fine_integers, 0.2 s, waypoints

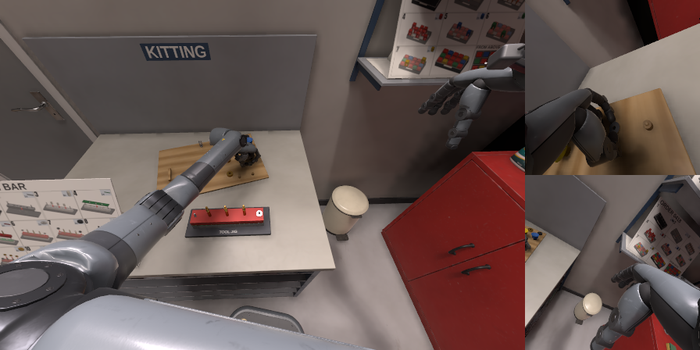R 521 -295 1266, 0 0 -100, 100 0 0, 96, tips 17 -13 122, 29 106 123, 6 107 125, -18 107 121. L 711 176 863, 0 0 -100, -79 61 0, 7, tips 17 -29 108, 25 -60 109, 6 -44 66, -13 -41 59. Base. Head 10 50. Camera 127 13 1500, 63 11 -77, 17 -98 0
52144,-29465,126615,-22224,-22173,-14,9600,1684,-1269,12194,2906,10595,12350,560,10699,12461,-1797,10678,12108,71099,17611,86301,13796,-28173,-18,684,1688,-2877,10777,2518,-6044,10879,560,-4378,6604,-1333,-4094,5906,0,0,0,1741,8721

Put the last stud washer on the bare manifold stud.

52067,-29553,126591,-22227,-22181,-23,9600,1682,-1267,12194,2905,10594,12350,560,10697,12462,-1797,10677,12109,71017,17586,87483,13799,-28127,-27,0,1742,-3280,10635,2518,-5649,10776,560,-4478,6504,-1319,-4018,5933,5,4,-1,1741,8721
